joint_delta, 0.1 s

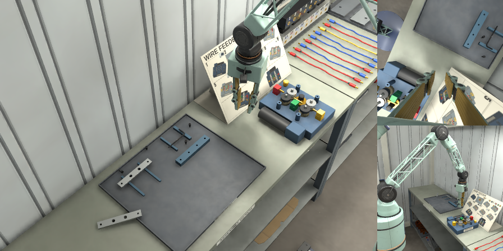R joints 1 42 108 -2 30 -109, 771 -16 901, 0 -2 -100, 94 34 -1, 36. Torso joints 146. Base. Camera 122 929 2099, 46 -46 -76, -73 -69 -3

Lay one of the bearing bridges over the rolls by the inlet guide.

R462511479521506540500 B500500500
